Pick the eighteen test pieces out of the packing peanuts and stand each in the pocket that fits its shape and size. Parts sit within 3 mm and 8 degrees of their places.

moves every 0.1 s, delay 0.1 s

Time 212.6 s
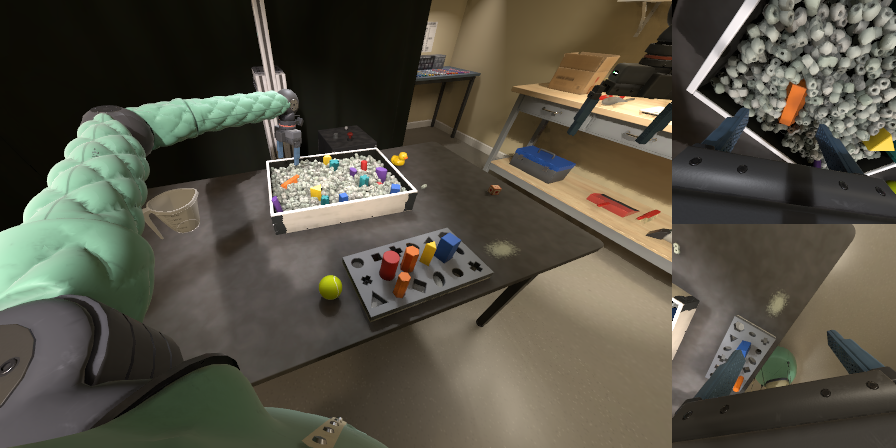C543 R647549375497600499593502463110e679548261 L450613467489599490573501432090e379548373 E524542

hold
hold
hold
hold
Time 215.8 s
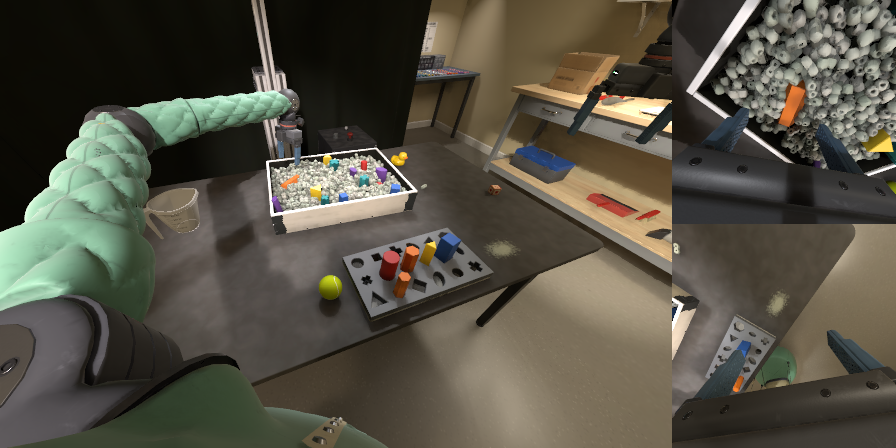C543 R647549375497600499593502463110e679548261 L452613468488599490573502432090e380548373 E524542

L518500504497498511500
L520500504496498514500
L518499504496498516500
L516498503497498516500
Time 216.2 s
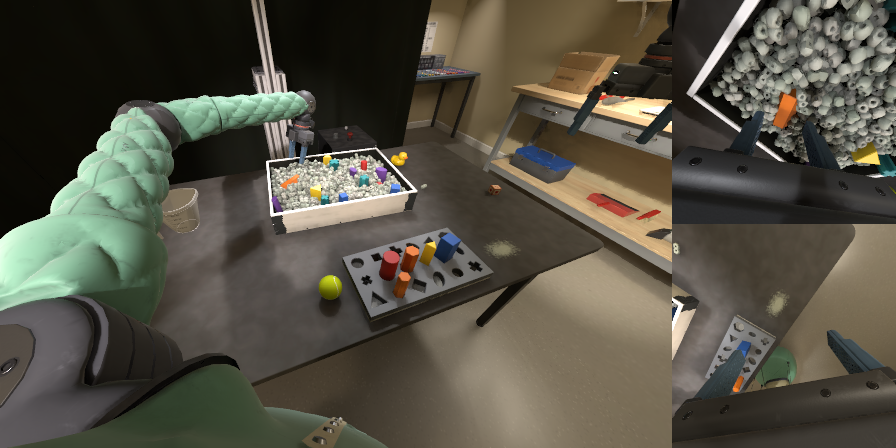C543 R647549375497600499593502463110e679548261 L458613470473595484575511434053e392547379 E524542

L515498503497498516500
L515499503497497516500e556502516
L515501503497497516500e560499515
L515506502497498516500e562499513
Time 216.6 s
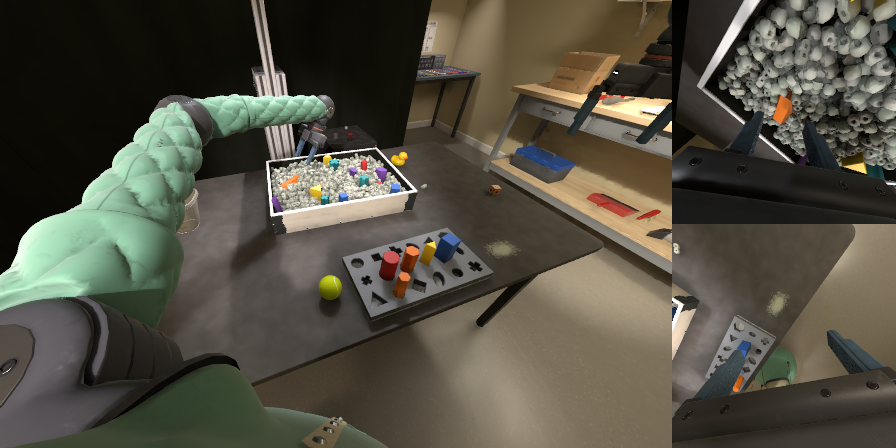C543 R646549374497600499593502463110e679548261 L465614472453586479573524436053e409546385 E524542

L512510501498499515500e556506510
L502519497499499510500e536516507
L490527493e514520504
L481529490500500501500
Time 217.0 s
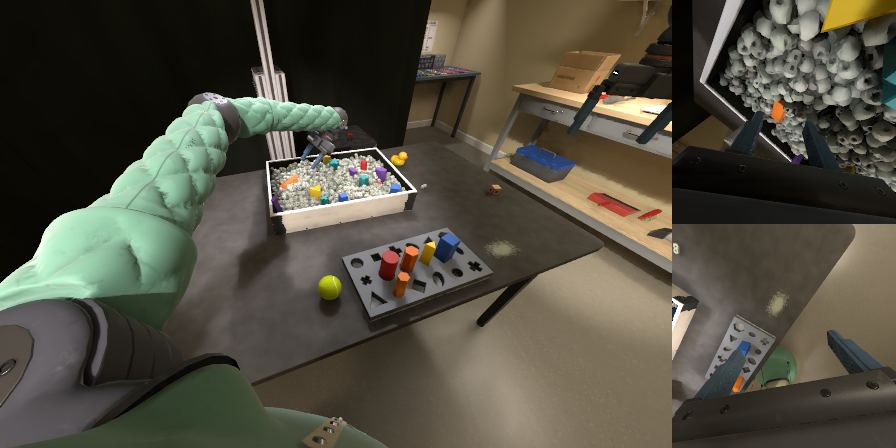C543 R646549374497600499593502463110e678548260 L467620472439575475569535437053e425546389 E524542

L480525490
L483520491
L487516493
L489513494
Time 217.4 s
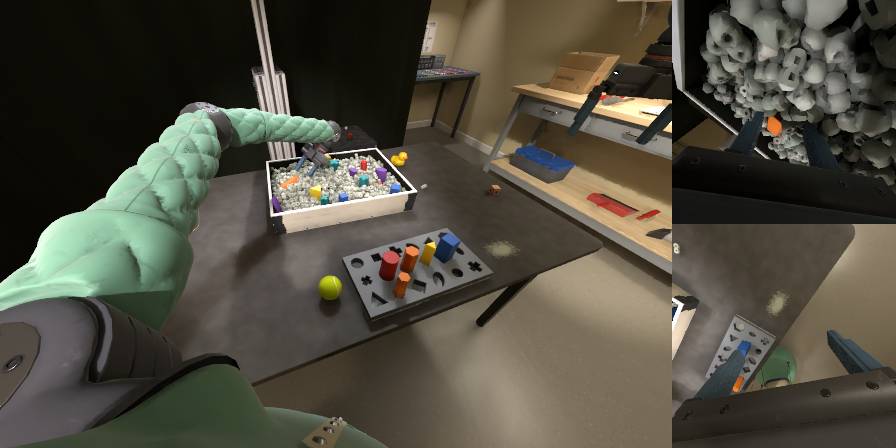C543 R646549374497600499593502463110e679548260 L461631469439575475569535437053e419550388 E524542

L489512495
L490510495
L491507495
L495503497
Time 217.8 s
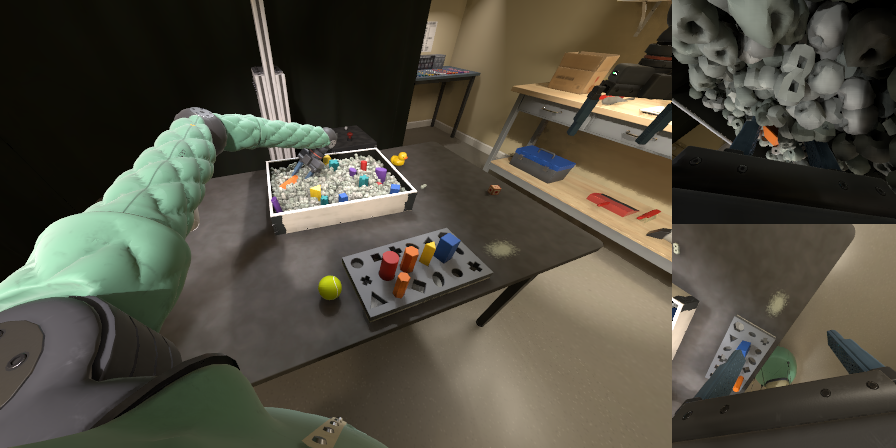C543 R646549374497600499593502463110e679548260 L456637467439575475569535437053e415553387 E524542

hold
hold
L500498498500500500465
L500498498
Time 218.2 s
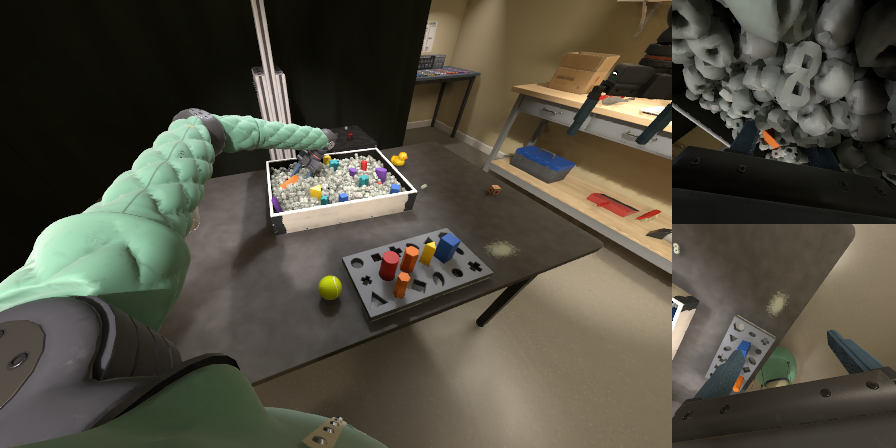C543 R646549374497600499593502463110e679548261 L456637467439575475569535437053e414553387 E524542

hold
hold
hold
hold
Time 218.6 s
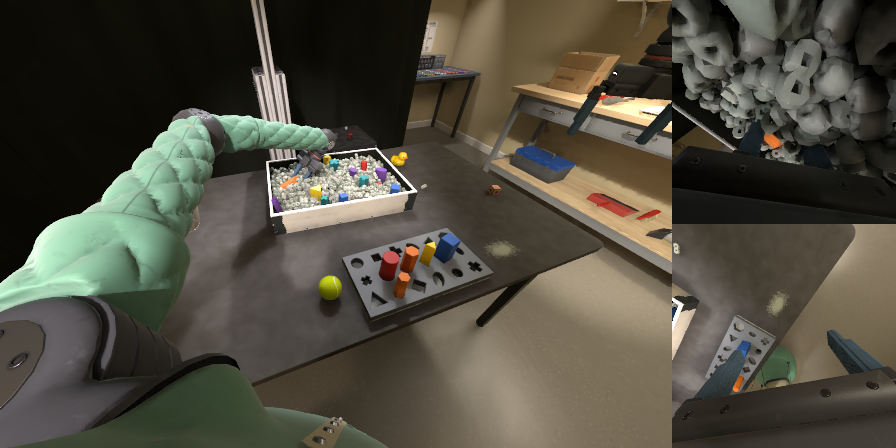C543 R646549374497600499593502463110e679548261 L456637466439575475569535437042e414553387 E524542

hold
hold
hold
hold
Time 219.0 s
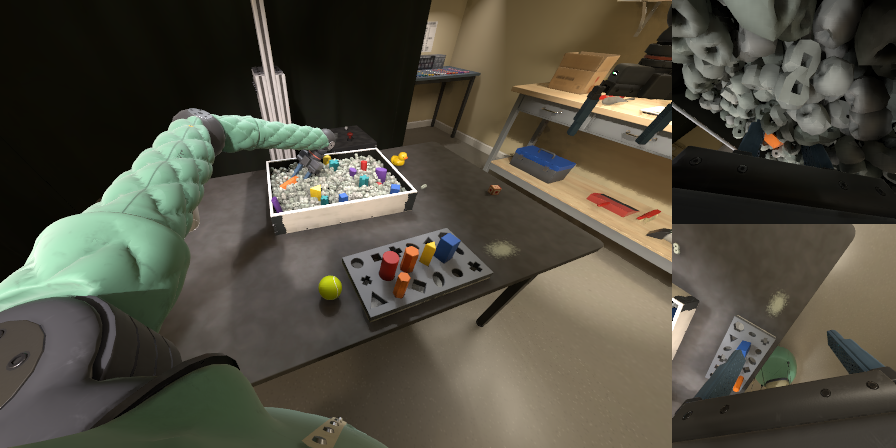C543 R646549374497600499593502463110e679548261 L456637466439575475569535437042e414553387 E524542

Re497501507 L502493500e517502504
L506487501
L512479504
L517475506
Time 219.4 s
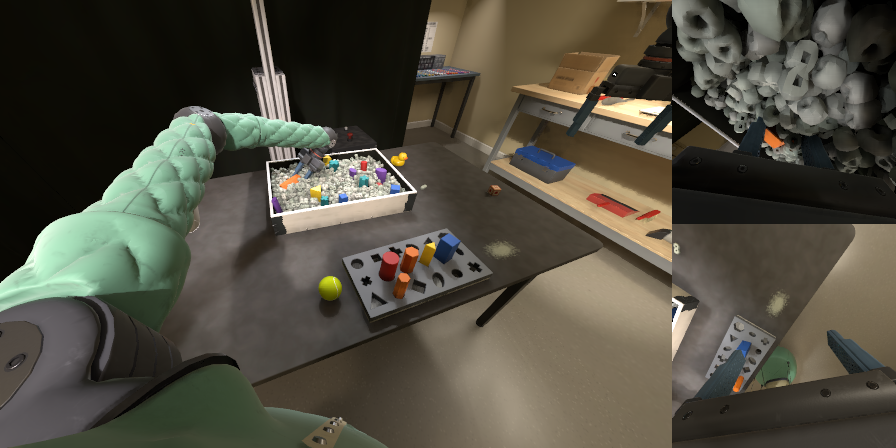C543 R646550374497600499593502463110e679549260 L458635467439575475569535437042e415552387 E524542

L519464509501500500500
L517458510503500498500e523488503
L509459506510500491500e495482498
L502465500517500484500e464483490
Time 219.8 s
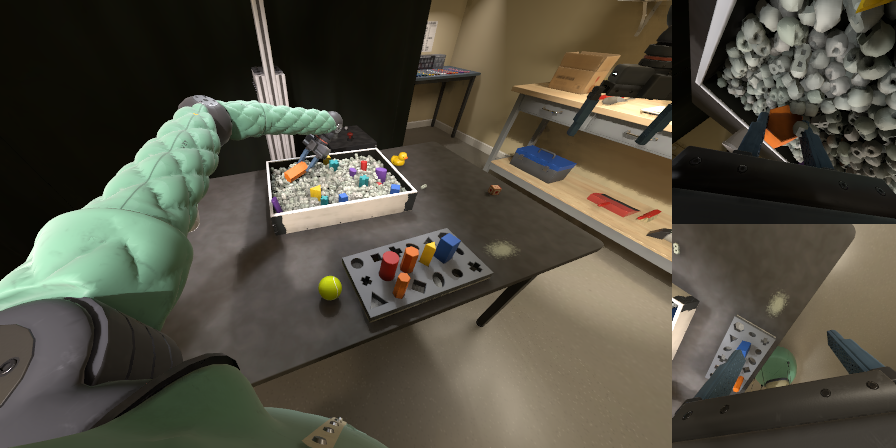C543 R646549374497600499593502463110e678548260 L465620471441578478570535438042e420546388 E524542

L495468496522500479500e442486482
L493471494524500477500e437493478
L492473492524500476500e436498474
L491476491523500477500e437504470
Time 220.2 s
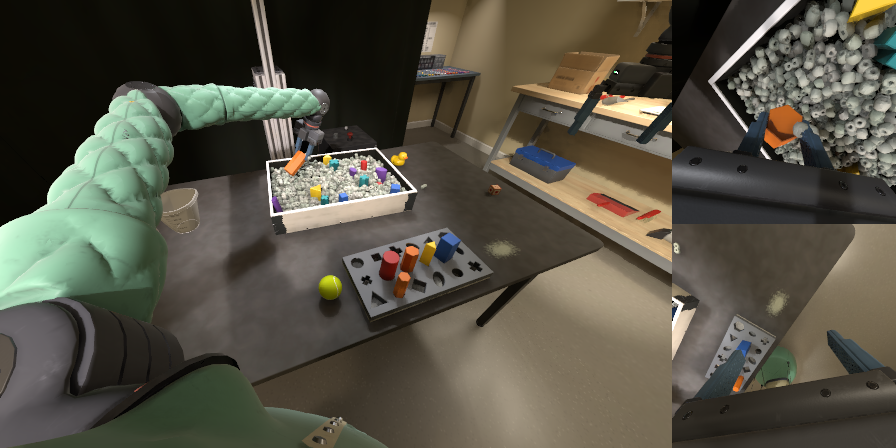C543 R646549374497600499593502463110e679548261 L464608470467594506580532448042e396539380 E524542

L490479489523500477500e438511467
L489482487524500477500e441513464
L487484485524500477500
L486486484524500477500
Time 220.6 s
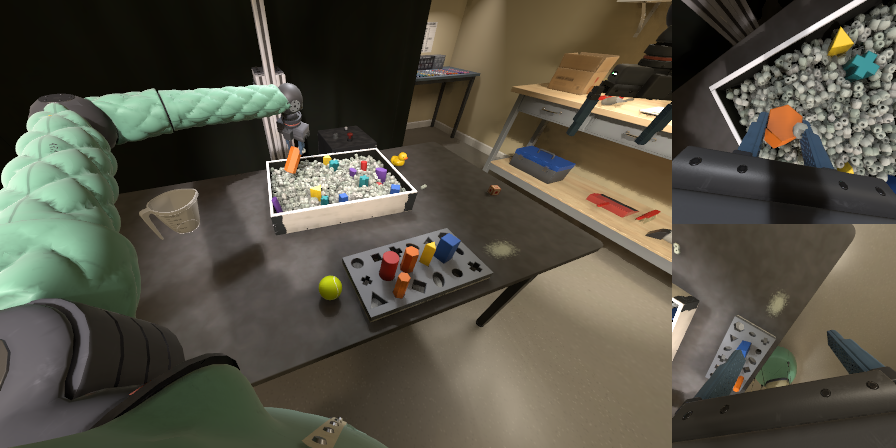C543 R647549375497600499593502463110e679548261 L459601466498592538588520457042e367540365 E524542

L486488484522500479500
L488491486518501482500
L492492489513501487500
L495493493508500492500
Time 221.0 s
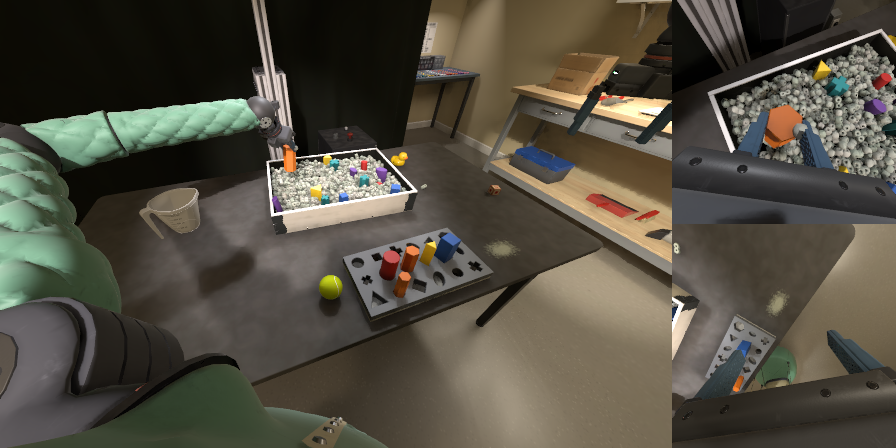C543 R647548375497600499593502463110e679548261 L454597461522575562592506461042e347548347 E524542

L499495496504500497500
hold
hold
hold
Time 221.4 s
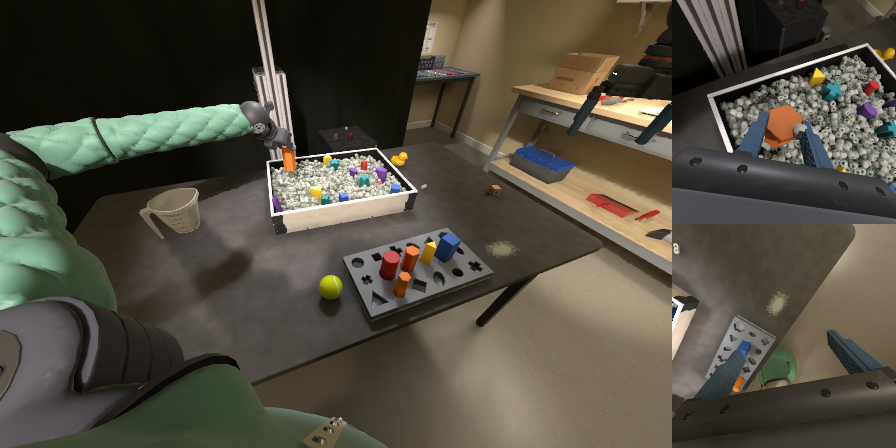C543 R647549375497600499593502463110e679549261 L454596460525571566592504461042e342550343 E524542

hold
L500497498
hold
hold
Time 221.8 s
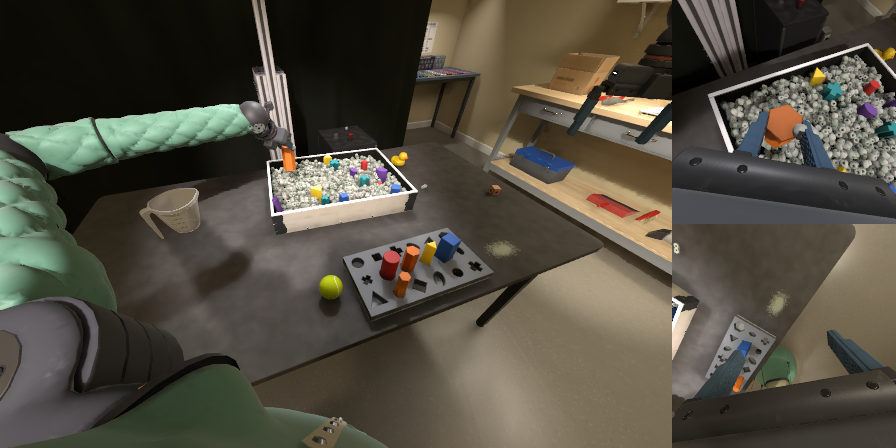C543 R647549375497600499593502463110e679548261 L454596460525571566592504461042e342550343 E524542

hold
hold
hold
hold
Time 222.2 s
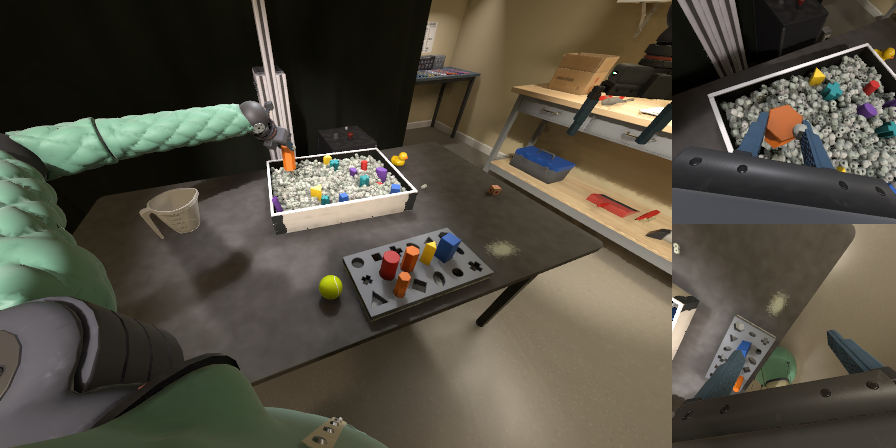C543 R647549375497600499593502463110e679548261 L454596460525571566592504461042e342550343 E524542

hold
hold
hold
hold
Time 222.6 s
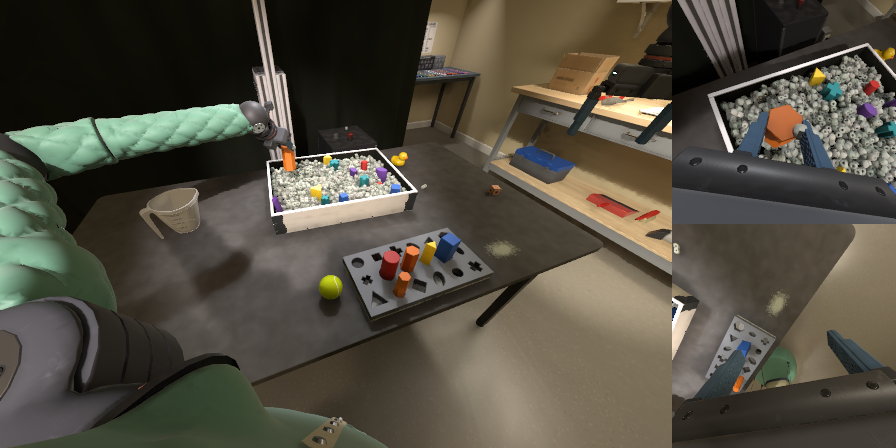C543 R647549375497600499593502463110e679548261 L454596460525571566592504461042e342550343 E524542

hold
hold
hold
hold
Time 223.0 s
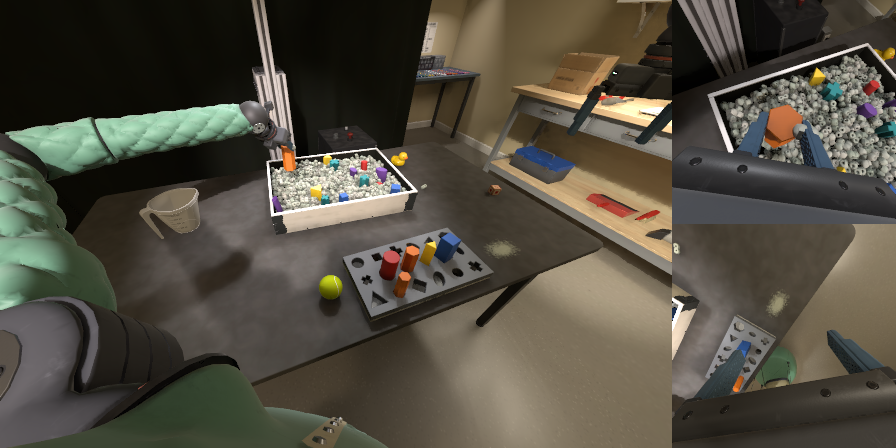C543 R647549375497600499593502463110e679548261 L454596460525571566592504461042e342550343 E524542

hold
hold
hold
hold
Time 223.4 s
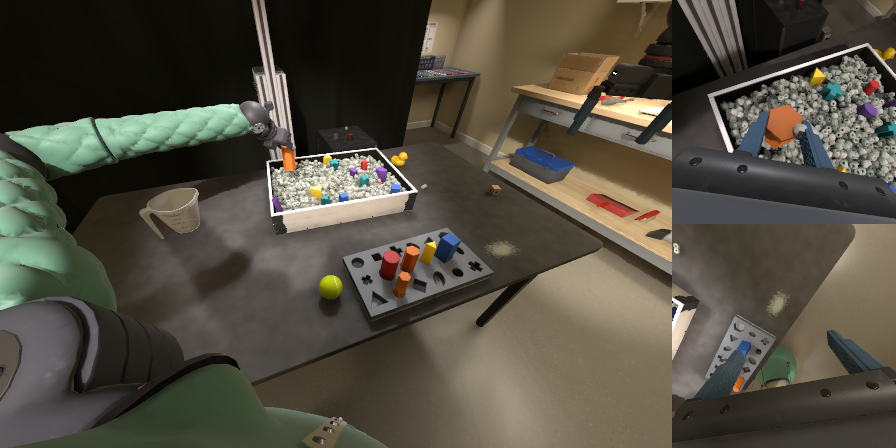C543 R647549375497600499593502463110e679548261 L454596460525571566592504461042e342550343 E524542

hold
hold
hold
hold
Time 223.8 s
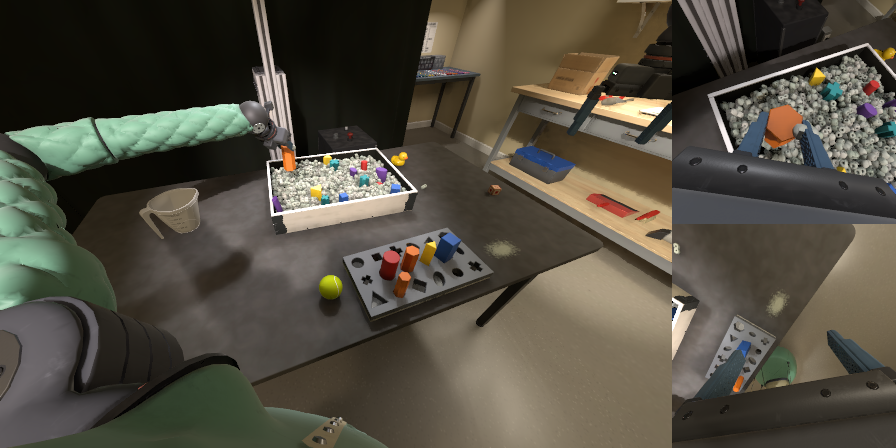C543 R647549375497600499593502463110e679548261 L454596460525571566592504461042e342550343 E524542

hold
hold
hold
hold
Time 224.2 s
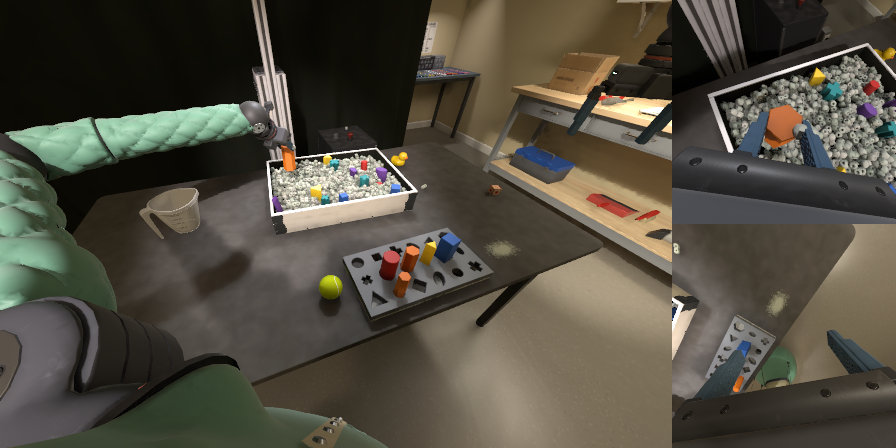C543 R647549375497600499593502463110e679548261 L454596460525571566592504461042e342550343 E524542

hold
hold
hold
hold
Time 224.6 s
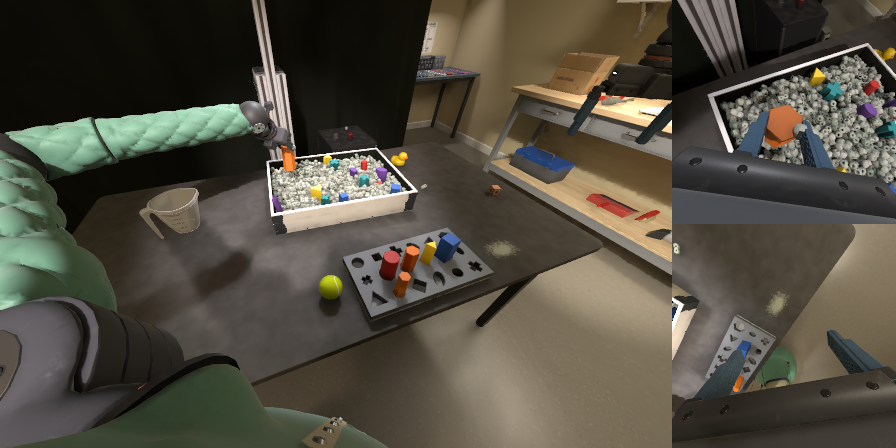C543 R647549375497600499593502463110e679548261 L454596460525571566592504461042e342550343 E524542

hold
hold
hold
hold
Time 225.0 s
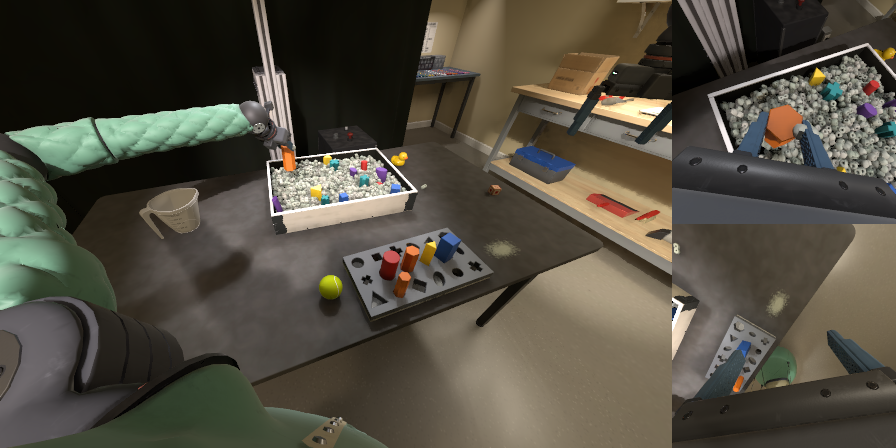C543 R647549375497600499593502463110e679548261 L454596460525571566592504461042e342550343 E524542

hold
hold
hold
hold
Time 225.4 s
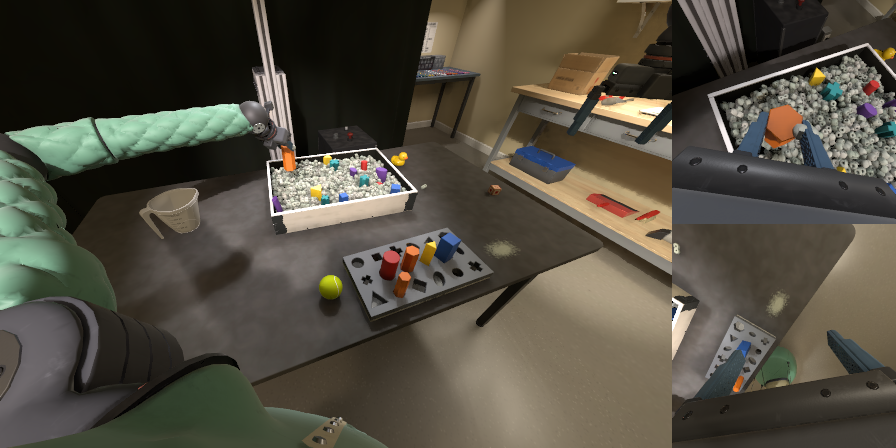C543 R647549375497600499593502463110e679548261 L454596460525571566592504461042e342550343 E524542

hold
hold
hold
hold
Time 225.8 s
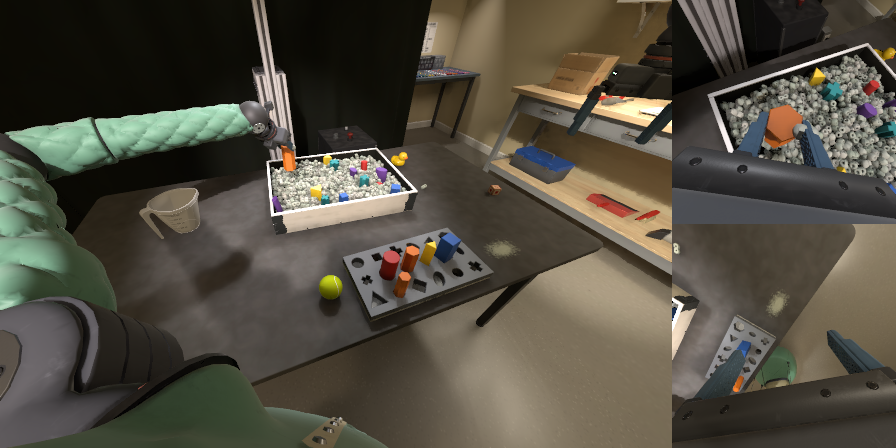C543 R647549375497600499593502463110e679548261 L454596460525571566592504461042e342550343 E524542

hold
hold
hold
hold
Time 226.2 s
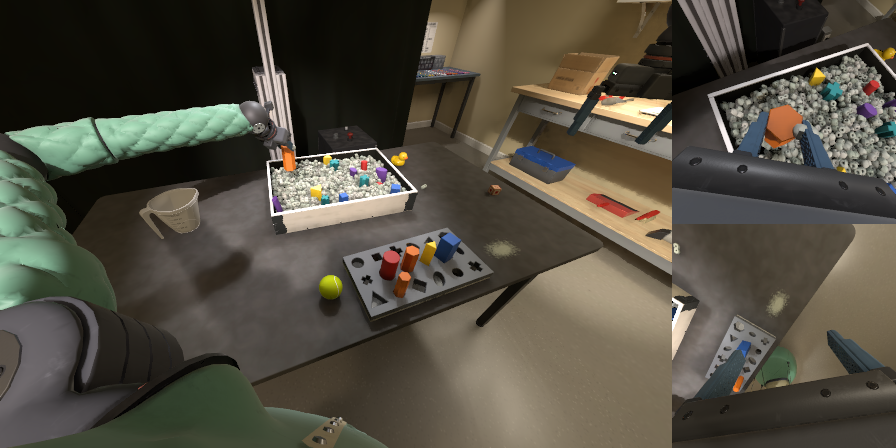C543 R647549375497600499593502463110e679548261 L454596460525571566592504461042e342550343 E524542

hold
hold
hold
hold
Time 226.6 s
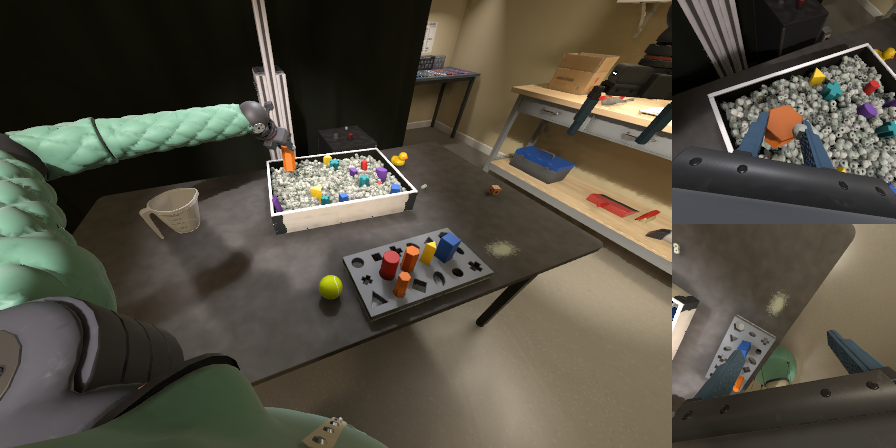C543 R647549375497600499593502463110e679548261 L454596460525571566592504461042e342550343 E524542

hold
hold
hold
hold
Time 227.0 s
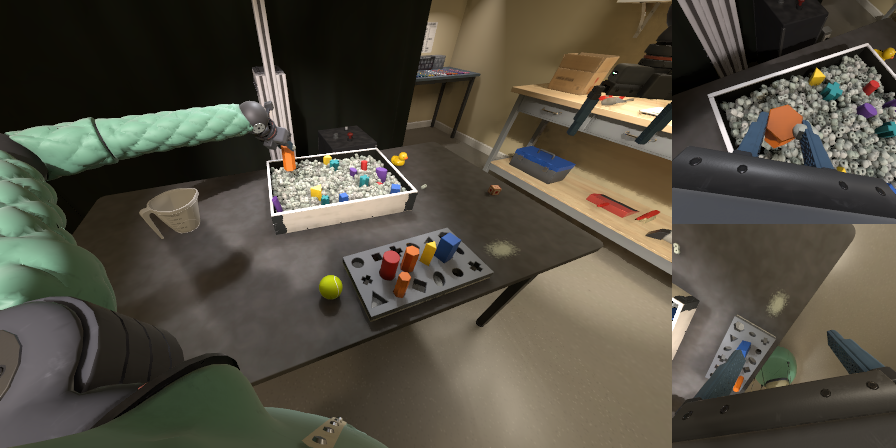C543 R647549375497600499593502463110e679548261 L454596460525571566592504461042e342550343 E524542

hold
hold
hold
hold
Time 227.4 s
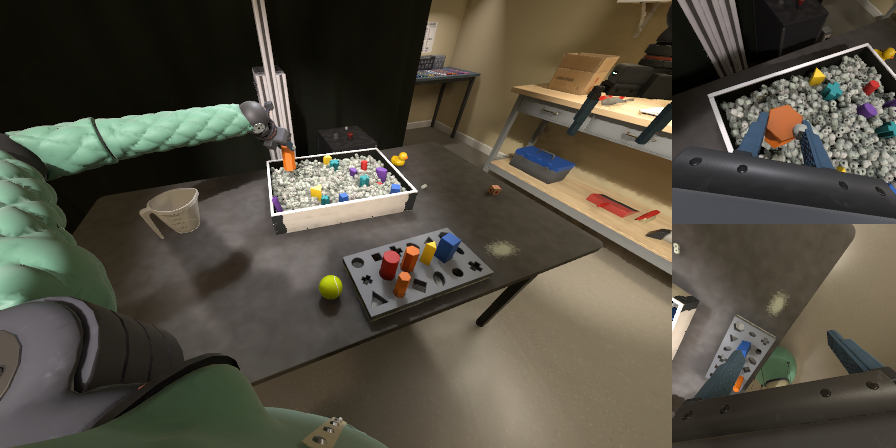C543 R647549375497600499593502463110e679548261 L454596460525571566592504461042e342550343 E524542

hold
hold
hold
hold
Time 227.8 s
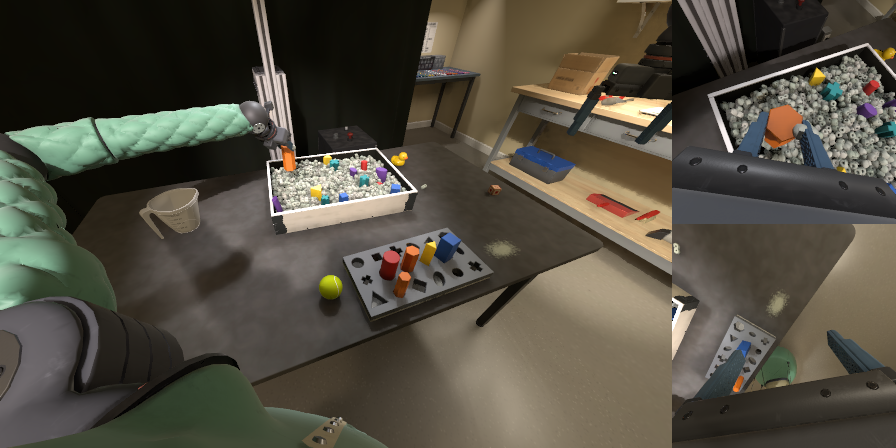C543 R647549375497600499593502463110e679548261 L454596460525571566592504461042e342550343 E524542

hold
hold
hold
hold
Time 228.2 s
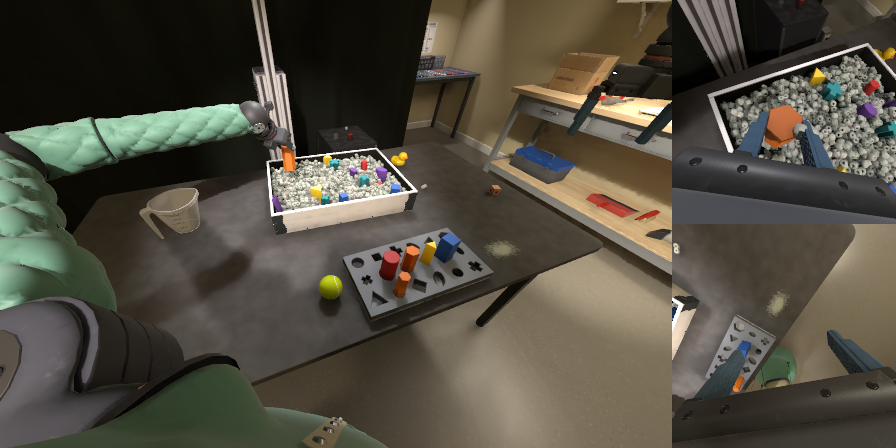C543 R647549375497600499593502463110e679548261 L454596460525571566592504461042e342550343 E524542

hold
hold
hold
hold
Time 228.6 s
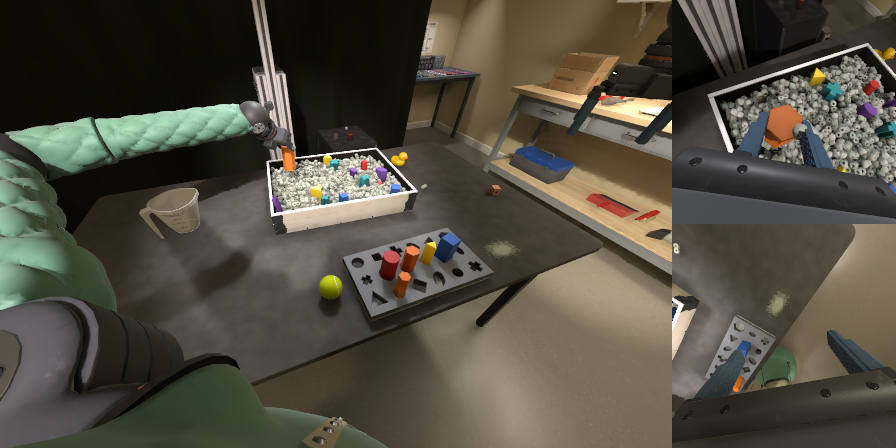C543 R647549375497600499593502463110e679548261 L454596460525571566592504461042e342550343 E524542

hold
hold
hold
hold
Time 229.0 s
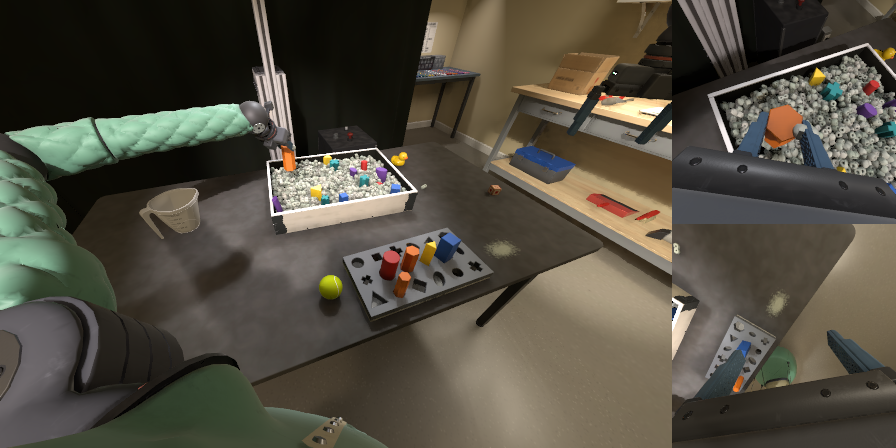C543 R647549375497600499593502463110e679548261 L454596460525571566592504461042e342550343 E524542

hold
hold
hold
hold
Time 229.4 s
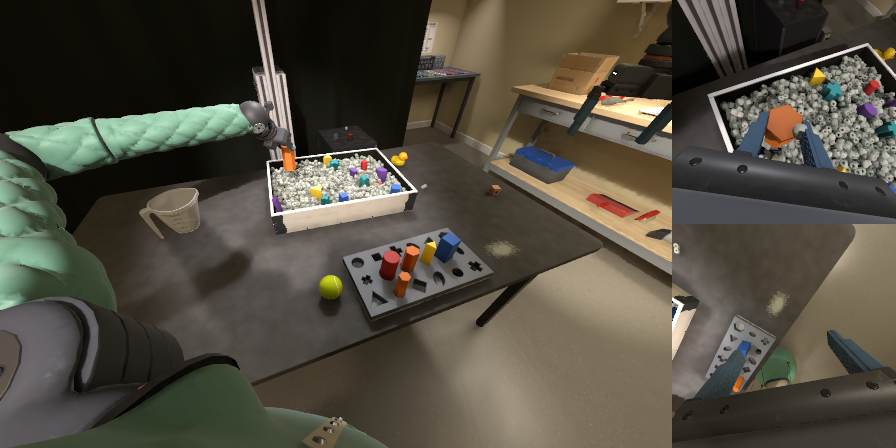C543 R647549375497600499593502463110e679548261 L454596460525571566592504461042e342550343 E524542

hold
hold
hold
hold
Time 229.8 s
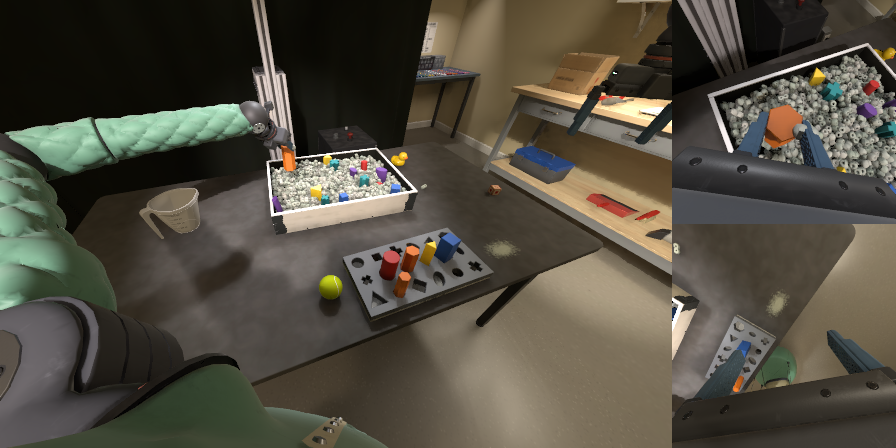C543 R647549375497600499593502463110e679548261 L454596460525571566592504461042e342550343 E524542

hold
hold
hold
hold
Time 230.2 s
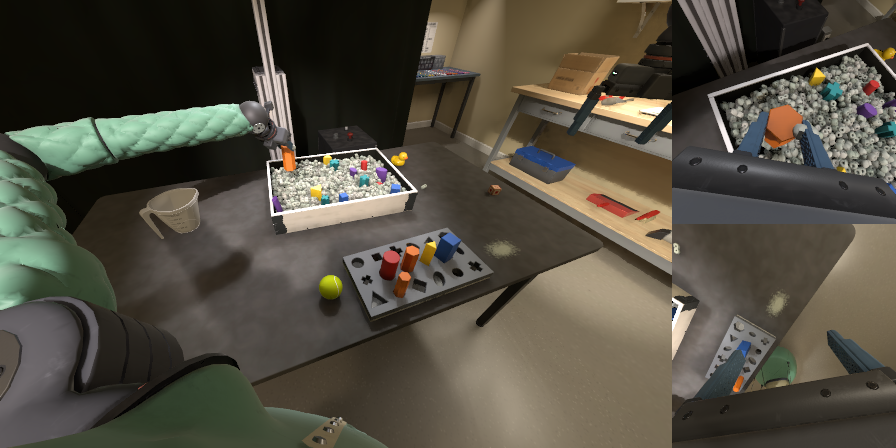C543 R647549375497600499593502463110e679548261 L454596460525571566592504461042e342550343 E524542

hold
hold
hold
hold
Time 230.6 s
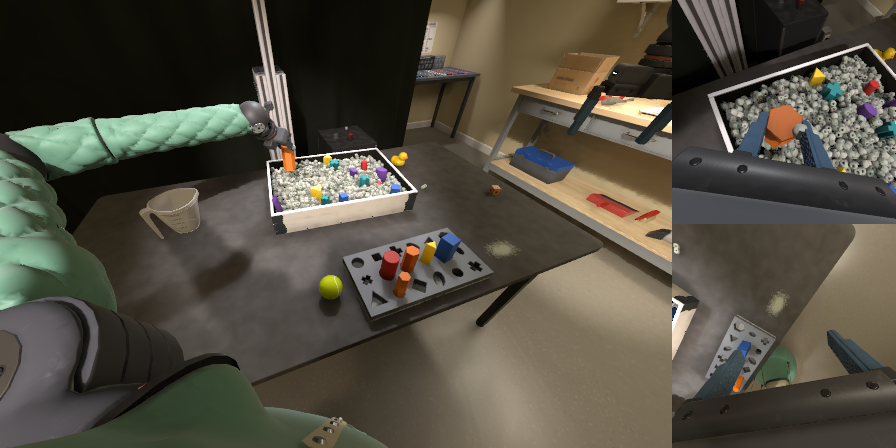C543 R647549375497600499593502463110e679548261 L454596460525571566592504461042e342550343 E524542

hold
hold
hold
hold
hold
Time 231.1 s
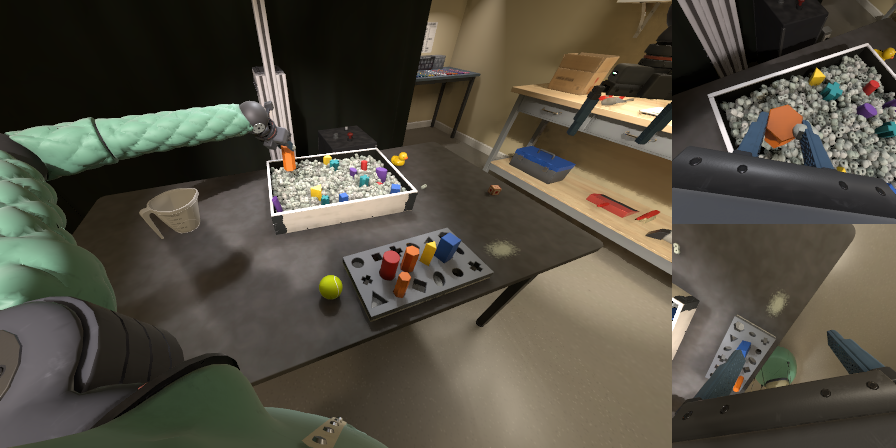C543 R647549375497600499593502463110e679548261 L454596460525571566592504461042e342550343 E524542

hold
hold
hold
hold
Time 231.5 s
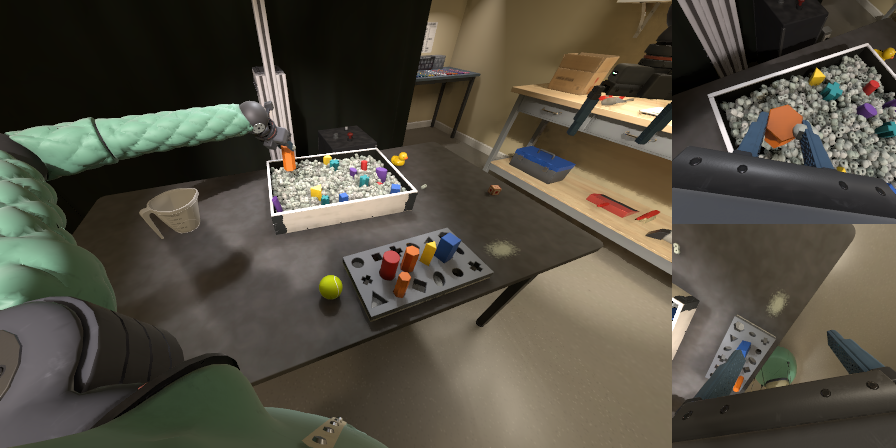C543 R647549375497600499593502463110e679548261 L454596460525571566592504461042e342550343 E524542

hold
hold
hold
hold
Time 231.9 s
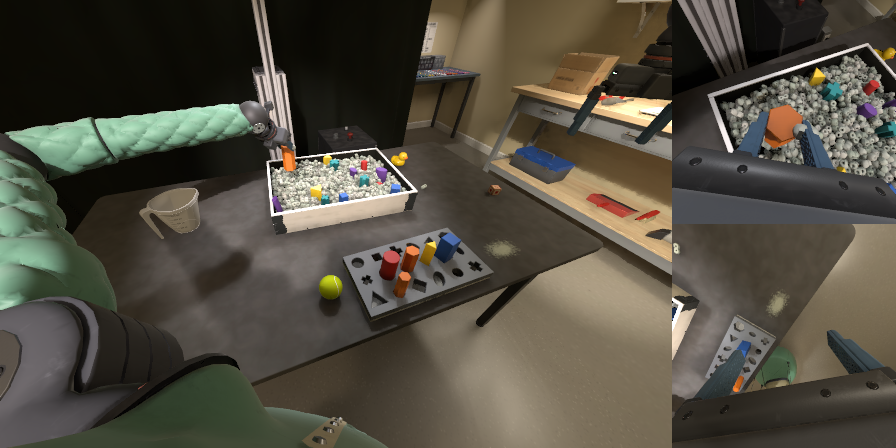C543 R647549375497600499593502463110e679548261 L454596460525571566592504461042e342550343 E524542

hold
hold
hold
hold
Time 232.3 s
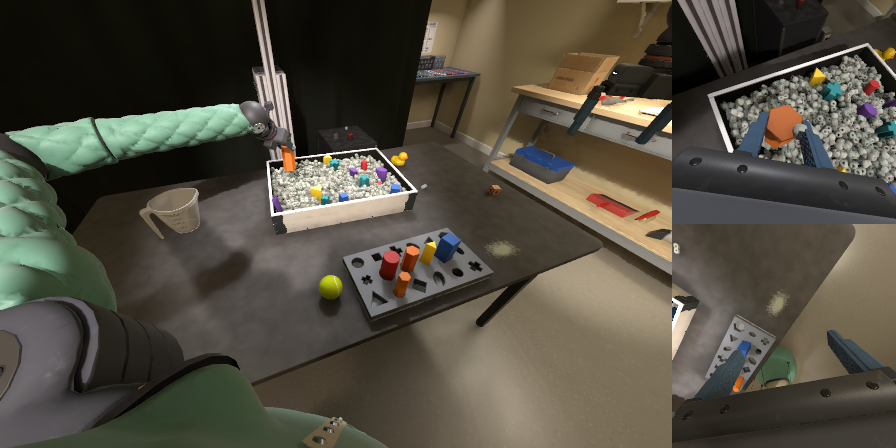C543 R647549375497600499593502463110e679548261 L454596460525571566592504461042e342550343 E524542

hold
hold
hold
hold
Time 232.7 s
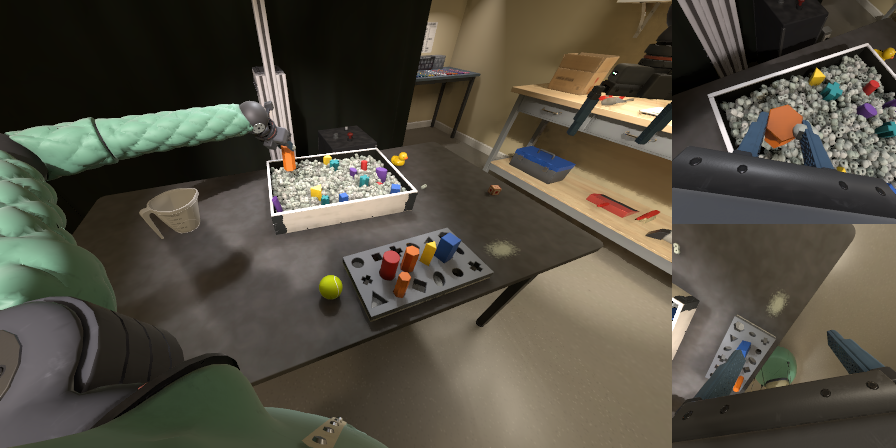C543 R647549375497600499593502463110e679548261 L454596460525571566592504461042e342550343 E524542

hold
hold
hold
hold
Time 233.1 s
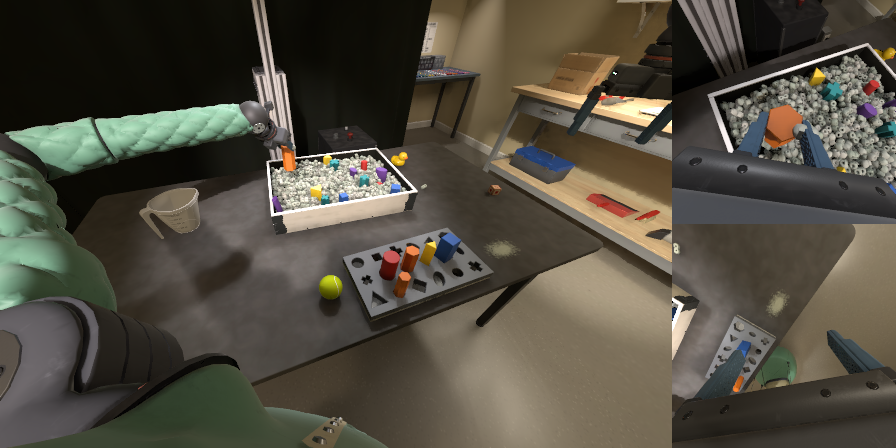C543 R647549375497600499593502463110e679548261 L454596460525571566592504461042e342550343 E524542

hold
hold
hold
hold
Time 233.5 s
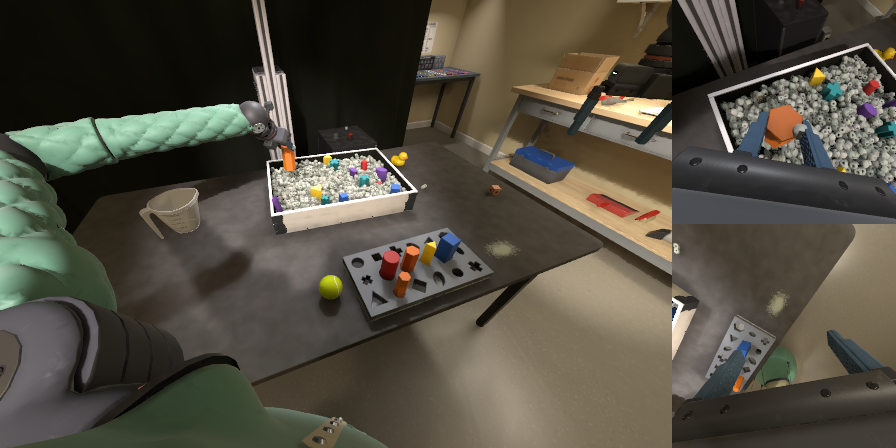C543 R647549375497600499593502463110e679548261 L454596460525571566592504461042e342550343 E524542

hold
hold
hold
hold
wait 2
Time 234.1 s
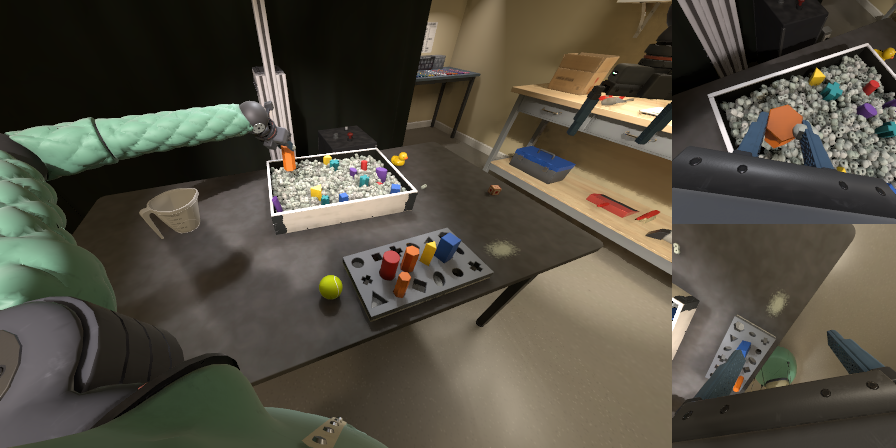C543 R647549375497600499593502463110e679548261 L454596460525571566592504461042e342550343 E524542

hold
hold
hold
hold
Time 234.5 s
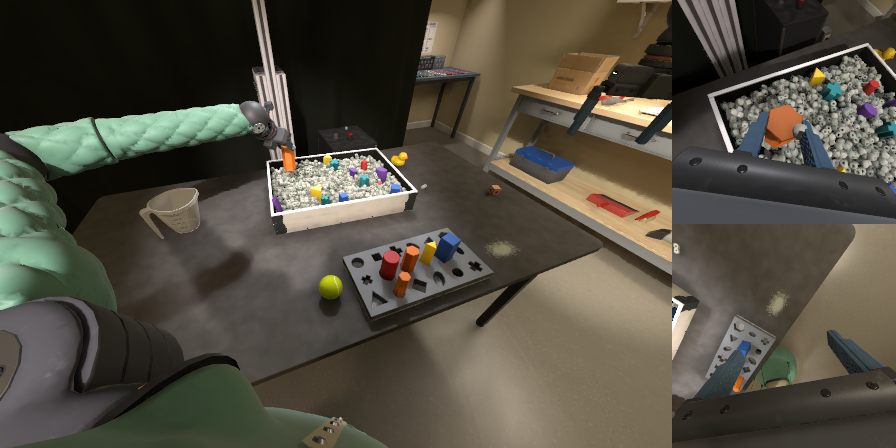C543 R647549375497600499593502463110e679548261 L454596460525571566592504461042e342550343 E524542

hold
hold
hold
hold
